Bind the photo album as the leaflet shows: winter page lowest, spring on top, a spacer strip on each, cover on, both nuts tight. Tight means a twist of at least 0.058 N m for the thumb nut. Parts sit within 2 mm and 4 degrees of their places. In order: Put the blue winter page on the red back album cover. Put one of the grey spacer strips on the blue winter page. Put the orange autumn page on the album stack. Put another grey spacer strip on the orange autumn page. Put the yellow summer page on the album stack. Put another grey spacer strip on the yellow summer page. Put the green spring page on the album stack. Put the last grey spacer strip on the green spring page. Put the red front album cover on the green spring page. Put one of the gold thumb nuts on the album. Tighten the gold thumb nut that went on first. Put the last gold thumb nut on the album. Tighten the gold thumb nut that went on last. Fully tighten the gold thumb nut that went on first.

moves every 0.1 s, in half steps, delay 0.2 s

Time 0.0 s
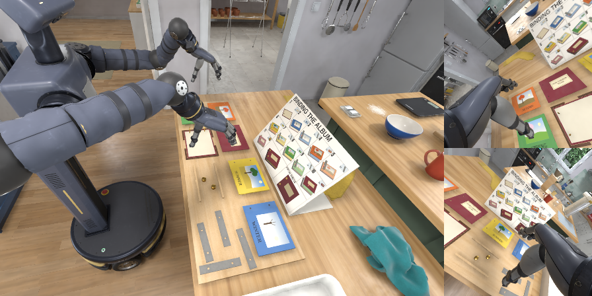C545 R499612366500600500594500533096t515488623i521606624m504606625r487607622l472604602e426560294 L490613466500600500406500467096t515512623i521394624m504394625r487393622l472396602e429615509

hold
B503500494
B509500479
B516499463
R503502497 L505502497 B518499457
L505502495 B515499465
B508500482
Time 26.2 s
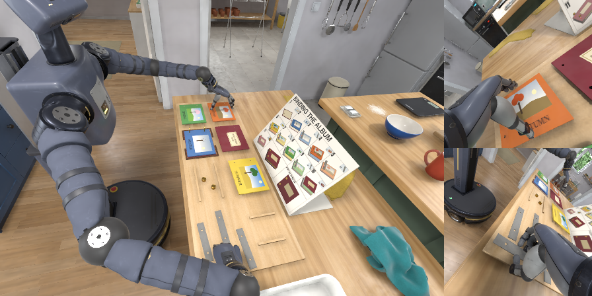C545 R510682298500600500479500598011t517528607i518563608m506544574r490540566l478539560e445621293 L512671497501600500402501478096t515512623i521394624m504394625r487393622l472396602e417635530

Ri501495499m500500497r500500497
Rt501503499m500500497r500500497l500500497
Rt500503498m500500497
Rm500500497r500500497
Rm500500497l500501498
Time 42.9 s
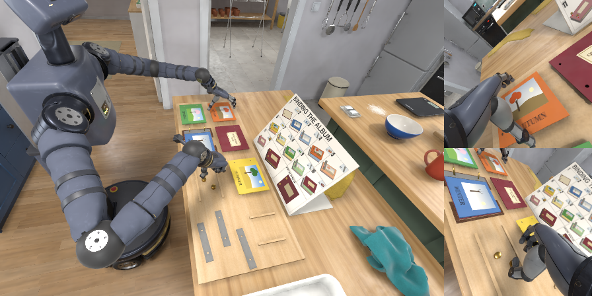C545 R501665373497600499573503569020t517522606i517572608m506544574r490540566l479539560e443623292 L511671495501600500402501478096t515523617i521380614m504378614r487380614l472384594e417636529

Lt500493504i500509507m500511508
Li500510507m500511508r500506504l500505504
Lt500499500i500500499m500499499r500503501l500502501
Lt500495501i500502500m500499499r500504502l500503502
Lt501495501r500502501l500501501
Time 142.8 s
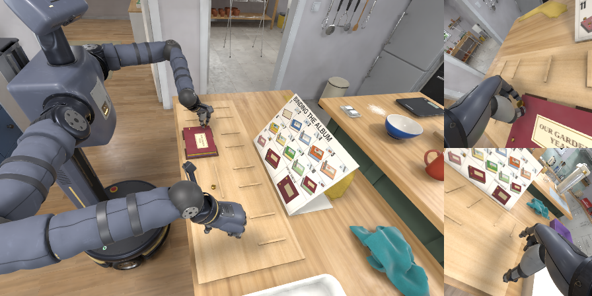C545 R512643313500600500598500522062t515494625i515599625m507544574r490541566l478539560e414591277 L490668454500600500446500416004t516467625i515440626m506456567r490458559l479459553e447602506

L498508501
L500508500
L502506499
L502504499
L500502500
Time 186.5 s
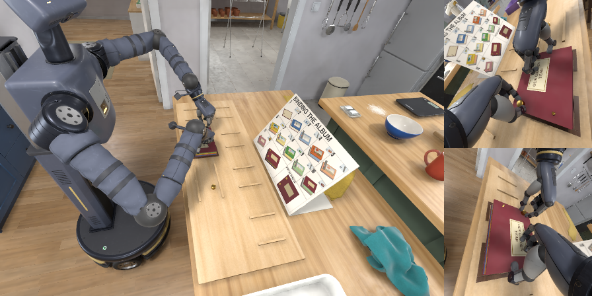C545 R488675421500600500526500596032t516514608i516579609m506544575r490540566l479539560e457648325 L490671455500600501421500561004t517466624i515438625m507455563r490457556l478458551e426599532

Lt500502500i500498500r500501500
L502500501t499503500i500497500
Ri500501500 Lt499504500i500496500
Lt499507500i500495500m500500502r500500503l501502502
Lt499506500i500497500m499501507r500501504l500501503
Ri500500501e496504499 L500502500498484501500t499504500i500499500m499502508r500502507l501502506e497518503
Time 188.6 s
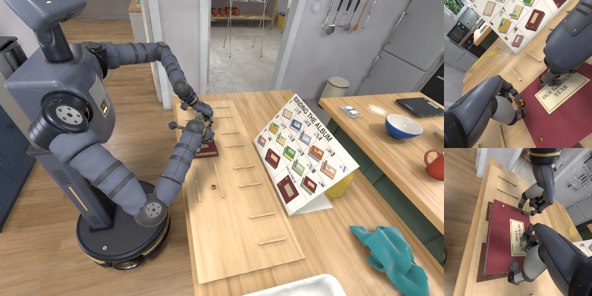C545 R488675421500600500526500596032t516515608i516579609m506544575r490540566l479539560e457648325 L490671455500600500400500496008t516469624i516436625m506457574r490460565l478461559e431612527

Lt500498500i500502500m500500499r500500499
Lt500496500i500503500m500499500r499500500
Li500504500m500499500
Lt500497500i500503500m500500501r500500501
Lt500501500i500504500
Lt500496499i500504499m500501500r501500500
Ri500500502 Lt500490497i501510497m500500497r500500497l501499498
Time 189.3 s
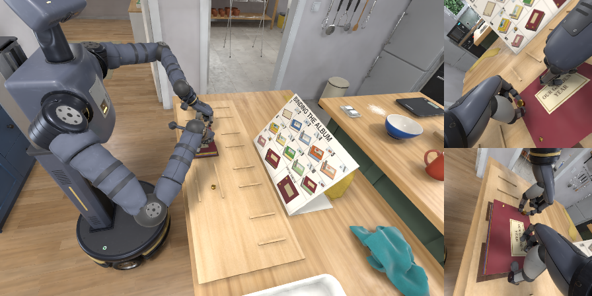C545 R488675421500600500526500596032t516515608i516579609m506544575r490540566l479539560e457648325 L490671455500600500400500496006t515468624i515437626m506456575r490460566l478461559e431612527

Lt501484495i502516494
Lm500500497r500500497l501499497
Lt501484495m500500497r500500497
Lm500500497r500500497l500500498
Lm500500497r500500497l500500498
Li503515495m500500497r500500497l500500498
Ri500501501
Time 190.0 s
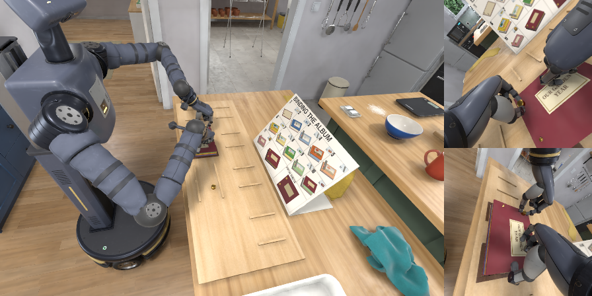C545 R488675421501600501526499596032t516514608i516579609m506544575r490540566l479539560e457648325 L490671455500600500400500496003t515466624i515439625m506456569r490460561l479460555e431612527

Lm500500497r500499497l500499498
hold
Lm500500497l500499498
Lm500500497r499499499
hold
hold
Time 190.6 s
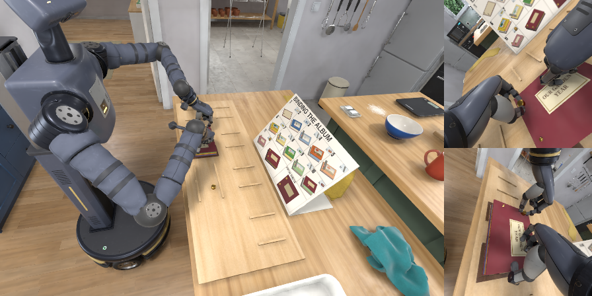C545 R488675421501600501526499596032t516514608i516579609m506544575r490540566l479539560e457648325 L490671455500600500400500496004t516466624i516438625m507456565r490459557l478459552e431612527

Lm500499499r500499499l500499499
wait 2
Lt502486496i502513496m500500501r500500501l500501501
Lt500501499i500499499m500501502r500501502l500501502
Lt500505500i500495500m500501503r500501503
Li499496500m500501503r500501503l501500502
Ri500501500 Lt501503500i498497500m500500503l501500502
Lt502501500r500500502
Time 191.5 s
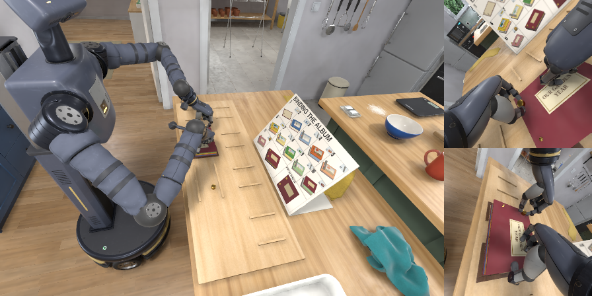C545 R488675421501600501526499596032t516514608i516579609m506544575r490540566l479539560e457648325 L490671455500600500400500496008t516469624i516435625m507456565r490459558l478459553e431612527

Lt503500500m500500502
Lt502495499i501506499r500500501l500500501
Lt500486497i502515497r500500501
Lt500480495i503521495m500500501
Ri499501501 Lt496482495i503520495r500500501l500501501
L501500502i503519494
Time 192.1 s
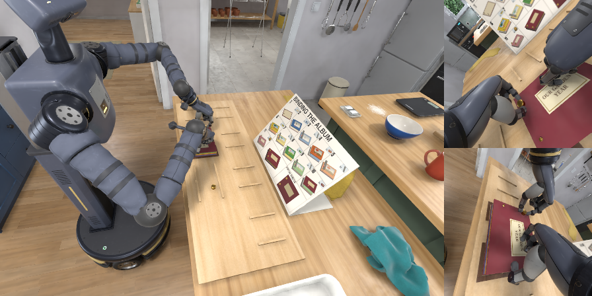C545 R488675421500600500526500596032t516515608i516580608m506544575r490540566l479539560e457648325 L490671455500600500400500496004t518466623i515438625m507456568r490459561l478459555e431612527

Lt496482494m500500501
Li504519492r500500501
Ri499501502 Lt497481493i504520492
Lt497480493
Ri499500502 Lt498480493
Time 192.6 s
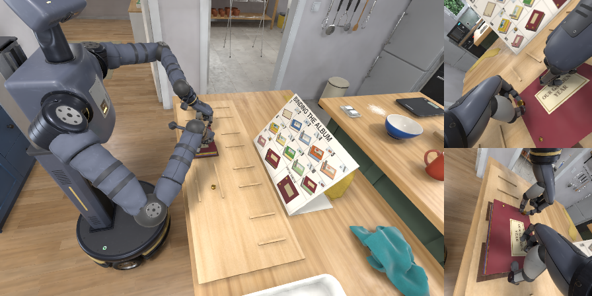C545 R488675421500600500526500596032t515515608i516580609m506544575r490540566l479539560e457648325 L490670454500600500400500496003t516466624i516439625m507456569r490459562l478460556e431612527

Lt498479493
hold
Lt494499500i505501500
Lt492502500i506499500
Lt492503499i506497499
Lt497503499i501497499
Lt503504500i496497500l501500501
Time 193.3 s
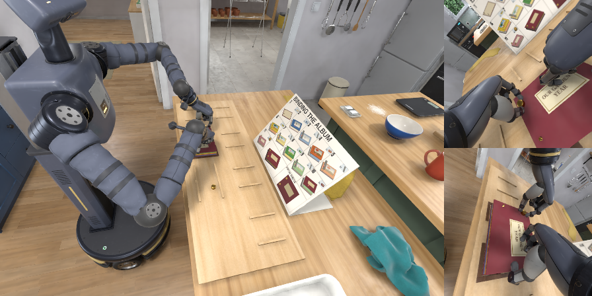C545 R488675421501600501526499596032t515514608i515579609m506544575r490540566l479539560e457648325 L490670455500600500400500496004t510467625i523438626m507456569r490459563l478460556e431612527

Lt508503500i493497500
Lt509502500i492498500
Lt507498499i496502500
Ri499501501 Lt503490498i499510499
Lt501482495i503519495
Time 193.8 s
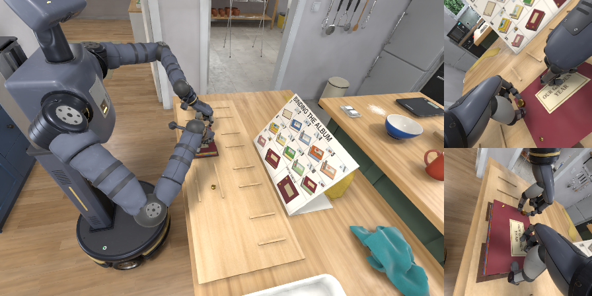C545 R488675421501600501526499596032t515514608i515579609m506544575r490540566l479539560e457648325 L490671455500600500400500496010t516470624i516434625m507456569r490459563l479460557e430612527

Lt500479494i503521494
Lt496483495
Lt496483494i503519493
Ri499502501 Lt496482494
Li503520492
Lt498481493
Li503520492
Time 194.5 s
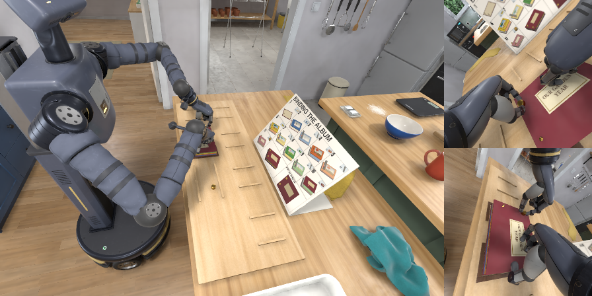C545 R488675421501600501526499596032t515515608i515579609m506544575r490540566l479539560e457648325 L490670455500600500400500496003t516465624i516439625m507456569r490459563l479460557e431612527

Ri499501501 Lt498480493
hold
hold
Lt497502500i501498500
Ri500501500 Lt496505500i501496500
Lt497505500i501496500
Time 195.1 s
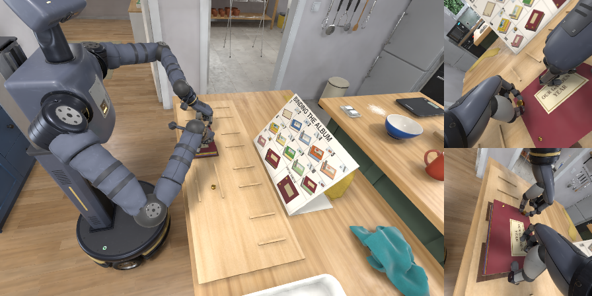C545 R488675421500600501526499596032t515515608i515580609m506544575r490540566l479539560e457648325 L490670454500600500400500496002t514465624i520439626m507456569r490459563l479460557e431612527

Lt500504500i498497500
Lt504502500i495498500
Rt501498501 Lt507501500i494499500
Lt506499500i496501500
Ri500500501 Lt503493499i499507499
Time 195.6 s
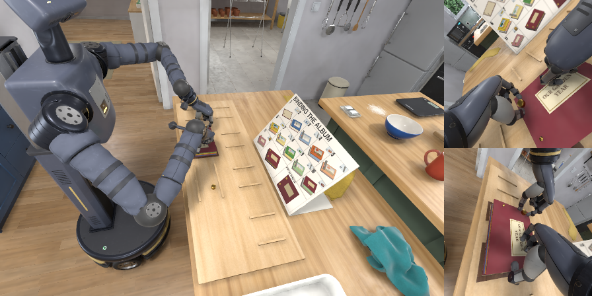C545 R488675421500600500526500596032t515515608i516580608m506544575r490540566l479539560e457648325 L490671455500600500400500496010t513470624i518434625m507456569r490459563l479460557e430612527

Lt501485496i502515496
R499512498 Lt500479494i503521494
Rt500499501i499501502 Lt496482494i503520493
hold
hold
hold
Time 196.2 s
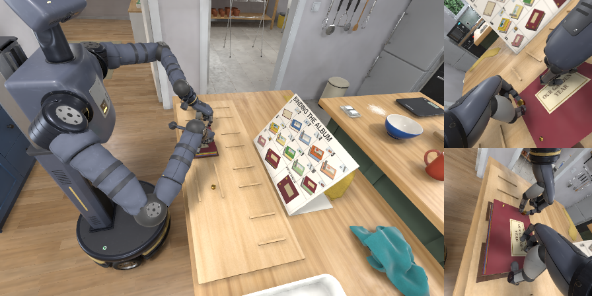C545 R488675421500600500526500596032t516514608i516579609m506544575r490540566l479539560e457648325 L490671455500600500400500496003t516465624i515438625m507456569r490459563l479460557e430612527

Lt498482494i504519493
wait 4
Lt502483494i501517493
Lt501493497i500508497
Rt500500501 Lt499503499i500498499
Lt499505500i501496500
Lm500500501
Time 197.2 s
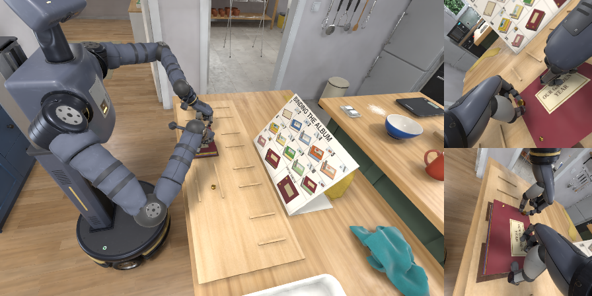C545 R488675421501600501526499596032t516514608i516579609m506544575r490540566l479539560e457648325 L490671455500600500400500496004t516466624i517437625m507456569r490459563l479460557e430612527

Li500498500
Li499499500
hold
Ri499501502 Lm500500501r500500501
Lt500501500i499501500m500500503r500500502l500500502
Li498501500m499500504l500501503
Lt500497500i499502500r500501502
Li499503500
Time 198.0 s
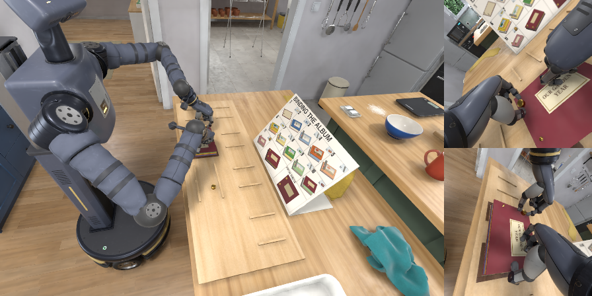C545 R488675421501600501526499596032t515515608i515579609m506544575r490540566l479539560e457648325 L490670455500600500400500496010t515471624i516434625m507457572r490459564l479460558e430612527

L504502499t500496500i500504500m500500501
Lt500497500i500504500
Lt500501500i500505500
Lt500498499i500503499
Ri500501502 Lt501491497i501508497m500500498r500499498l500500498
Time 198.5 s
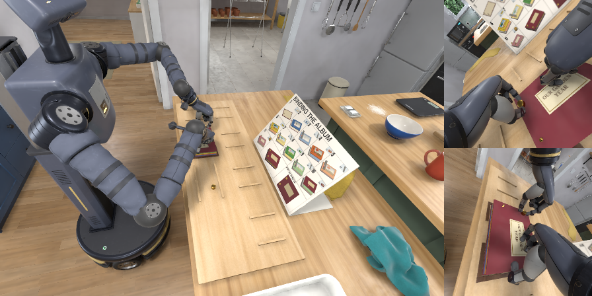C545 R488675421501600501526499596032t515515608i515579609m506544575r490540566l479539560e457648325 L490670455500600500400500496006t515469624i515438626m506457574r490460566l479461560e431612527

Lt502484495i503514495m500500497r500500497l501500497
Lt502483495i503515495
Lm500500497r500500497l501499497
Rt500499501 L502500499m500500497r500500497
Lm500500497l500500498
L502500499500502500500i502515494m500500497r500500497l500500498
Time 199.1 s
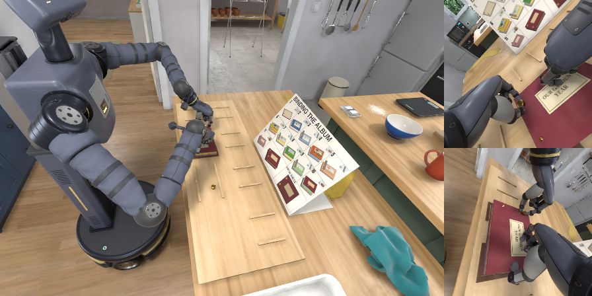C545 R488675421501600501526499596032t516515608i516579609m506544575r490540566l479539560e457648325 L490671455500600500400500496003t515466624i516439625m506456571r490460562l479461556e431612527

Ri499501501 L502500499500506500500
L502500499500510500500t502485495m500500497r500499497l500499498
L502500499500512500500
L502500499500512500500m500500497l500499498
L502500499500512500500i502515495m500500497r499499499
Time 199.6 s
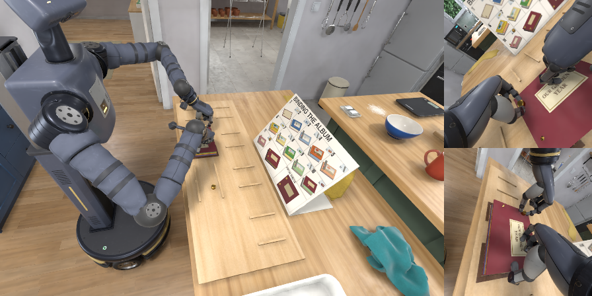C545 R488675421501600501526499596032t515514608i515579609m506544575r490540566l479539560e457648325 L490671455500600500400500501004t516466624i516439625m506456567r490460558l479460553e430612527

L502500499500514500500
Ri500502501 L502500499500522500500e490488511
L502500499500532500500m500499499r500499499l500499499
L502500499498536501500t500488496i501513496
L502500499498538501500r500499499
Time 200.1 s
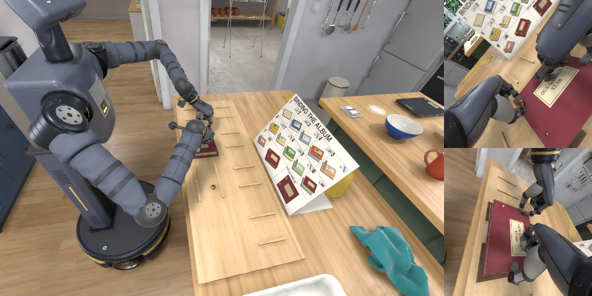C545 R488675421501600501526499596032t515515608i516579609m506544575r490540566l479539560e457648325 L490670455500600501402500520004t517466624i516439625m506456563r490458557l478459551e427610530

L502502501500538500500r500499499
L502502499500536500500t499490497i502510497
Rt501499501 L502502499500536500500t498494498i501506498e497480505
L502500501500536500500i501507498
L502500501500536500500t497492497i501508497
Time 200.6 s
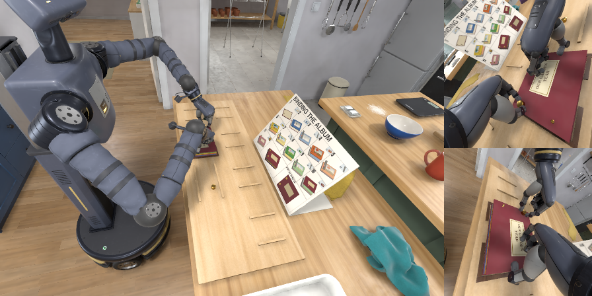C545 R488675421501600501526499596032t515515608i516580609m506544575r490540566l479539560e457648325 L490671454500600500415500552004t517466624i516439625m506455562r490457556l478458551e425606532

L502502501500534500500t498490497i502510497
Ri499501501 L502500501498522501500t497488496i502512496
Lt497487496i502513496
Lt497485495i502514495
hold
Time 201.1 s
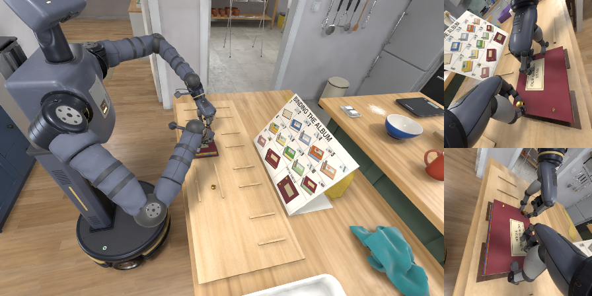C545 R488675421501600501526499596032t516515608i515580609m506544575r490540566l479539560e457648325 L490670454500600500429500570003t518466624i516440625m506455562r490457556l478458551e425605533

Lt498489496i502511496
L505500503502496499500t499496499i501504499
Rt500498501 L505500503502488499500t500501500i500499500
L505500503501462502500t500502500i500498500e496524501
Ri499500502 L503502503501436502500t499503500i499497500
L502502501500422500500t499503500i499496500
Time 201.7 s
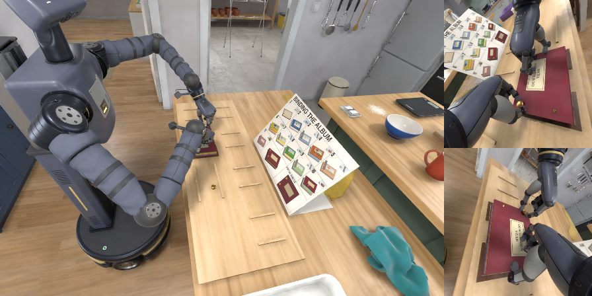C545 R488675421501600501526499596032t516515608i515580609m506544575r490540566l479539560e457648325 L490670454500600500424500565006t519468624i516438625m506455562r490457556l478458551e425605533

L502500499500420500500i500497500
L501500498500422500500t499503500i500498500m500500502r500501502l500501501
L499502498502426499500t498503500i500498500m500501507r500502506l501503503
Rt500499501 L499502498502452499500m500502508r500501504l500501504
Ri499502501 Lt498502500m500501505r500503504l500501503
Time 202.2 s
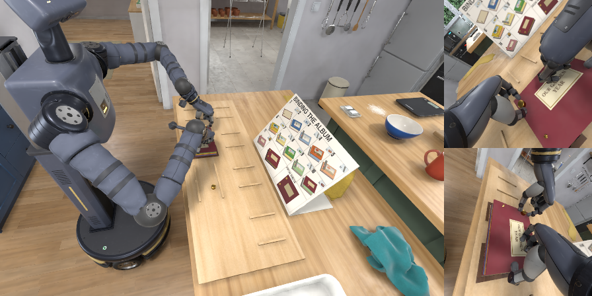C545 R488675421501600501526499596032t516514608i516579609m506544575r490540566l479539560e457648325 L491670455500600499400500495012t517472624i515434625m506456565r490458558l478459552e430614527

Rt500500501 Lm500500502r500501505l500500506
Lm500500502
hold
Lm500500502r500500502
L502502501t500496500i500504500m500499503
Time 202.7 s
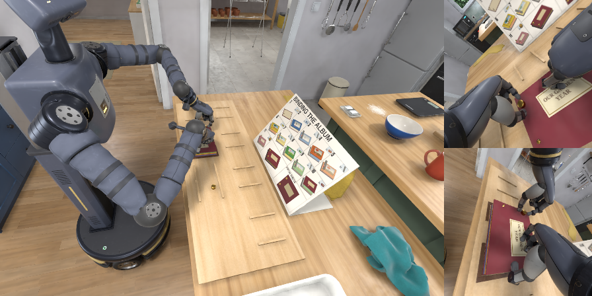C545 R488675421501600501526499596032t515515608i515580609m506544575r490540566l479539560e457648325 L490670455500600500401500488014t515474624i515432625m507457571r490460565l478460559e431614525

Lr500500501
hold
L501502502t499497500i500504500
Lt499497500i500504500
hold
Lt500497500i500499500
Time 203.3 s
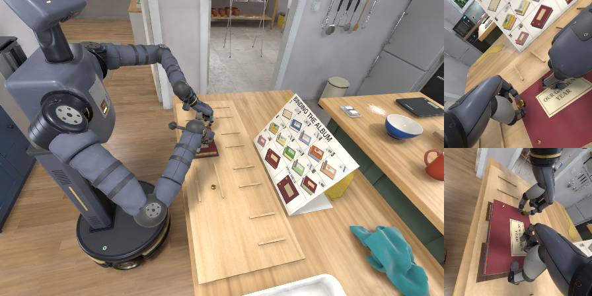C545 R488675421501600501526499596032t515515608i515580609m506544575r490540566l479539560e457648325 L490671455500600500401500488007t515469624i515437625m507456574r490460566l478460559e431615525

Rt501499501 Li501504499
Lt501492498i502510497m500500498r500499498l501500498
Lt502486495i503517494m500500497r500500497
Lt502485494m500500497l501500497
Lt501484494i502517494m500500497r500500497
Rt501498501i500501502 L502500499500522500500t501485495m500500497r500500497l500500498
L501500498500564500500m500500497r500500497l500500498e470480533
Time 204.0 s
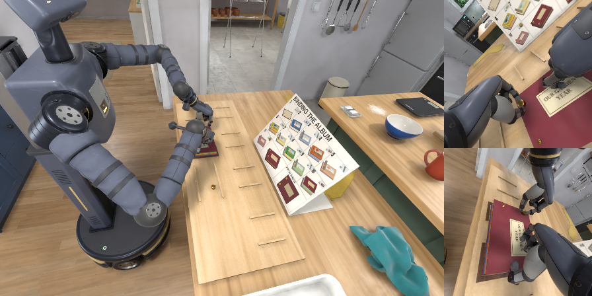C545 R488675421501600501526499596032t516515608i515580609m506544575r490540566l479539560e457648325 L490671455500600500401500488004t515467623i516439625m507456571r490460563l479460557e431615526

L502500499500588500500t502485495m500500497r500500497l500499498
Rt500499501 L499502498498588501500e473460530
L499502496498580501500m500500497r500499497l500499498
Ri499502501 L501500496500552500500
Lt499486495m500500497l500499498
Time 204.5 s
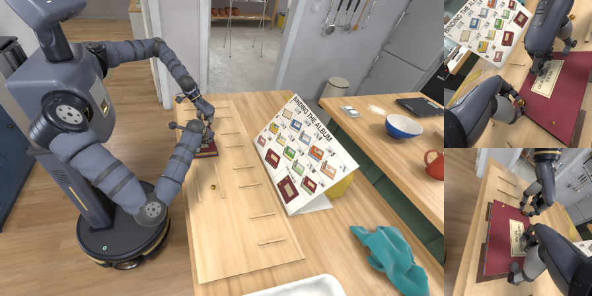C545 R488675421501600501526499596032t516514608i516579609m506544575r490540566l479539560e457648325 L491671455500600500412500547003t517466623i515439625m507456567r490460559l479459554e425609532

L499500498498504501500r500499498l500499498
hold
Lt498485495m500499498r499499499
L502500499
Li503517494r499498500
R499498498t500500501 Lt499492498i502510497r500499500
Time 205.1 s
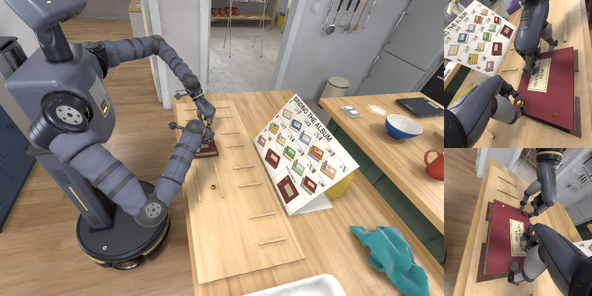C545 R488675421501600501526499596032t516514608i516579609m506544575r490540566l479539560e457648325 L490671455500600500420500560004t517466624i515439625m507455563r490458556l478458551e424606533

R498470499 Lt500499500i500501500m500501501r501500500
R502444483500504500500 Lt501501500i500498500
R509432448500512500500i500499500 Lt500502500i499497500r500501500
R517440410500522500500i500499499 Lt500503500i500496500
R527458383500530500500t500500499 Lt499506500i500494500m500500502r500501502l500501501
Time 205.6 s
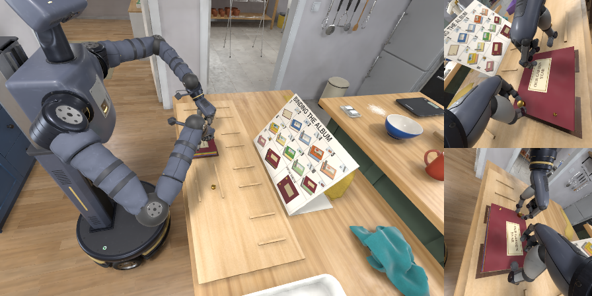C545 R489665416500600500530500595033t516514609i515581610m506544575r490540566l479539560e458643322 L491671455500600500420500560007t518469624i515437625m507456563r491458556l478458551e424606533

R532472373501534502500 L501490496t499505500m500501505l500502504
R532474373499538502500 L501464487500502500500t498504500m499500506r500501506l501503504
R532474373498540501500 L504452462500506500500m499500506r500501506l501502506
R531476368500542500500 L512468420502514499500i500499500m499500506r500501504l501502503e555480452
R530478364500544500500e425428421 L517490386502522499500m500500505r500500502l500500502e575490426
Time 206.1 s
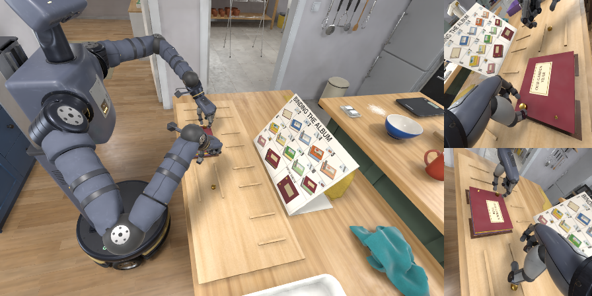C545 R497656384500600500559500581032t516515608i515580609m506544575r490540566l479539560e445632298 L491665451500600500421500561016t516475624i515431625m506456569r490460561l479461555e427604531

R527478362500546500500 L520500366500528500500m500500502r500500502l500500502e580500410
R526478365498544501500e426406441 L519502362500530500500m500500502
R524480367498542501500 L518500365500532500500r500500502
R527476369500540500500 L520496366498532499500
R528476372500538500500 L522498366498532499500
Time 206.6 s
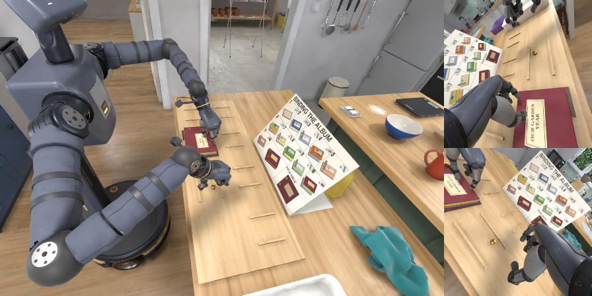C545 R504651351500600500584500554032t516515608i515580609m506544575r490540566l479539560e429615283 L496663421499600501437499577016t515475624i515430625m506457574r491460565l479462559e443603513

R526474381500532500500 L522498366499532498500
R522478395500526500500 L521502370499530498500
R517484415498520501500 L516512382500524500500e516522376
R512488437498514501500 L512528399500516500500e504520391
R508494459500508500500 L510536423499510498500
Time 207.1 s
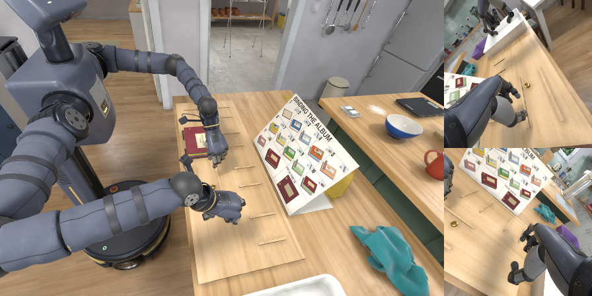C545 R511645320500600501596500527032t516515608i515580609m506544575r490540566l479539560e416592278 L502663386500600501461499592016t515475624i515430625m506457574r491460565l479461559e455608481

R503496481 L508536446
R501498498 L506524467
L503512487
hold
hold
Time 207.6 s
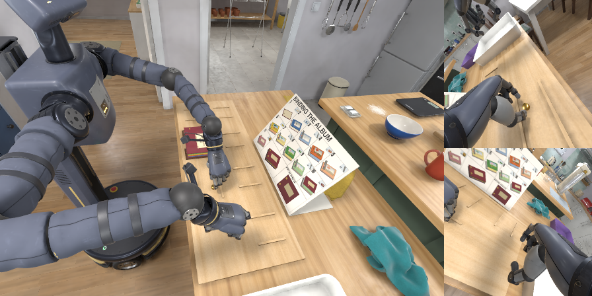C545 R512644312500600500598500522032t516515608i515580609m506544575r490540566l479539560e415588278 L503671369500600501467499594016t515475624i515430625m506457574r491460565l479461559e455613458

hold
hold
hold
L501498502
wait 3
L498512501
L499524502
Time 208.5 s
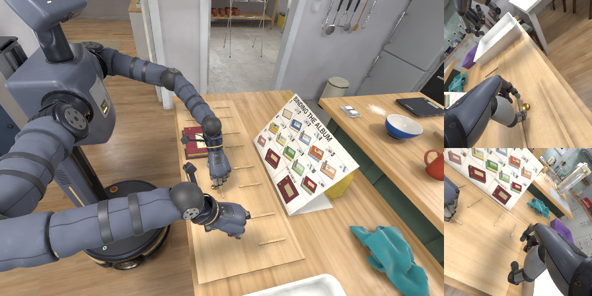C545 R512644313500600500598500522032t516515608i515580609m506544575r490540566l479539560e415588278 L504671369500600501467499594016t515475624i515430625m506457574r491460565l479461559e455613459

L499526502
L501522502
L500516500
L500512500
hold
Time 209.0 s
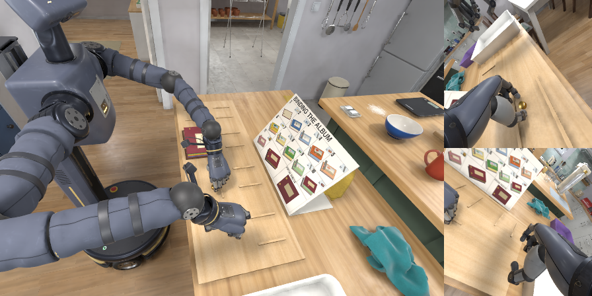C545 R512644313500600500598500522032t516515608i515580609m506544575r490540566l479539560e415588278 L504676370500600501467499594016t515475624i515430625m506457574r491460565l479461559e454616458

hold
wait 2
L498500501498500501500t500496500i500504500
L499500502i500505500
L499500502t500496500
Lt500496500i500505500
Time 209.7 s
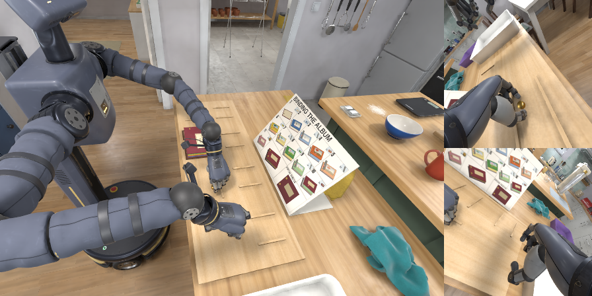C545 R512644313500600500598500522032t516515608i515580609m506544575r490540566l479539560e415588278 L503677370500600500467500594013t515473624i516433625m506457574r491460565l479461559e454618459

Li500505500
Lt500497500i500505500
Lt499497500i500505500
Lt499500500i500502500
Lt500496499i501505498m500500498r499500499
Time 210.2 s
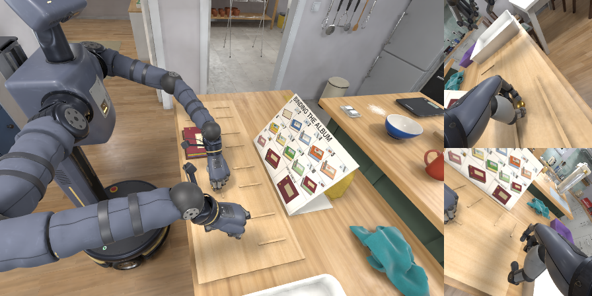C545 R512644313500600500598500522032t516515608i515580609m506544575r490540566l479539560e415588278 L503677370500600500467500594006t515469624i516439626m506457574r491460565l479461559e454618459

Lt501495499i501506498m500500497r500500497l500499498
Lt501492498i501507498l501500497
Li500505499m500500497r500500497
Lt500494499m500500497r500500497l500500498
Li500504499m500500497r500499498
